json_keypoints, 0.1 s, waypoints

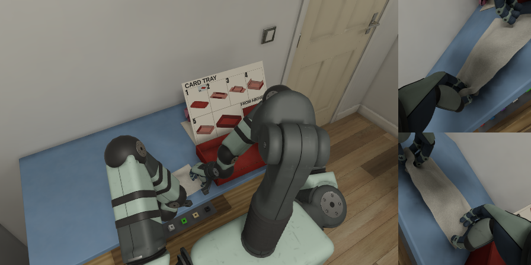R 450 -75 29, 5 2 -100, 95 30 5, 32, tips 12 17 104, 18 62 106, 4 61 105, -11 62 102. L 418 108 13, 5 1 -100, -99 -11 -5, 1, tips 14 -36 102, 17 -49 104, 3 -49 104, -10 -46 102. Base. Camera -85 207 911, 62 -33 -71, -47 -88 0
{"right": {"points": [443.6, -77.4, 149.1, 425.1, -82.9, 27.9, 474.2, -67.4, 30.7], "thumb": [12.4, 17.3, 104.2], "index": [17.7, 61.7, 105.5], "middle": [3.6, 61.1, 105.0], "ring": [-10.6, 62.0, 102.1]}, "left": {"points": [412.1, 106.8, 133.1, 407.3, 106.9, 12.8, 428.0, 109.3, 13.7], "thumb": [14.1, -35.6, 102.0], "index": [17.1, -48.7, 103.9], "middle": [3.5, -49.5, 103.7], "ring": [-10.3, -45.9, 102.4]}, "base": [0.0, 0.0, 0.000]}

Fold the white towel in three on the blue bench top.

{"right": {"points": [443.3, -77.9, 133.0, 426.8, -82.6, 11.5, 476.0, -69.7, 15.0], "thumb": [12.4, 17.1, 104.6], "index": [17.7, 61.8, 105.5], "middle": [3.7, 61.4, 105.4], "ring": [-10.5, 62.1, 102.1]}, "left": {"points": [411.3, 107.2, 128.8, 405.6, 107.0, 8.6, 425.6, 109.3, 9.3], "thumb": [14.2, -47.5, 96.9], "index": [17.0, -41.6, 101.5], "middle": [3.7, -46.1, 102.6], "ring": [-10.3, -45.7, 102.4]}, "base": [0.0, 0.1, 0.000]}
